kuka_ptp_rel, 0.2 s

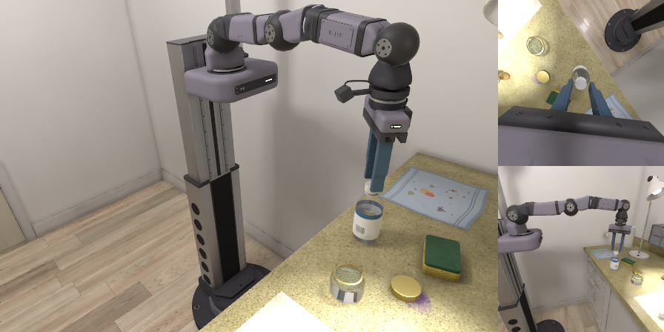R joints 11 76 20 0 85 127, 647 -107 164, -2 1 -100, -68 73 2, 39. Torso joints 992. Camera 914 -699 553, -65 58 -49, 69 72 -5

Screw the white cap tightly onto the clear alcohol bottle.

PTP_REL {A1 -0.06, A2 -0.33, A3 0.47, A4 -0.05, A5 -0.06, A6 -4.50}
GRIP(6.5)
